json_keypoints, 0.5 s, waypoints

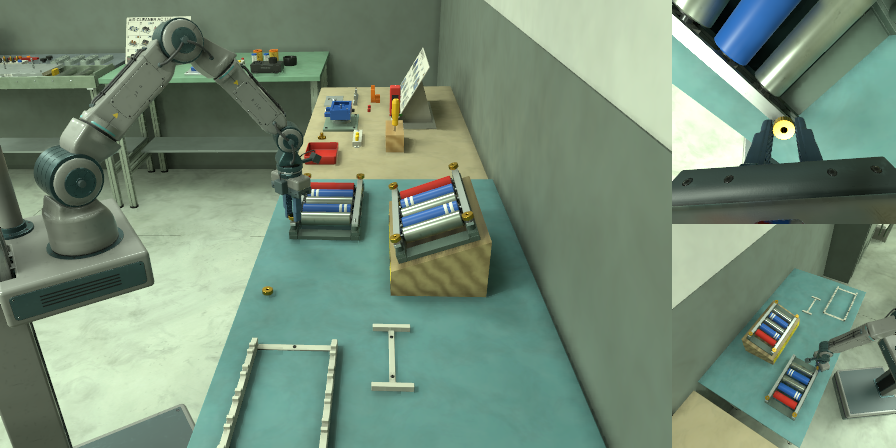R 588 12 919, 0 0 -100, 25 -97 0, 25. Base. Camera -36 -1312 1637, 44 77 -46, 86 -51 -3
{"arm": {"points": [588.3, 12.2, 1038.7, 582.7, 34.1, 918.7, 593.8, -9.4, 918.7]}, "base": [0.0, 0.0, 0.000]}

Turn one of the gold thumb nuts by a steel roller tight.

{"arm": {"points": [588.2, 12.3, 1038.0, 596.5, 18.3, 918.1, 580.2, 6.6, 918.0]}}
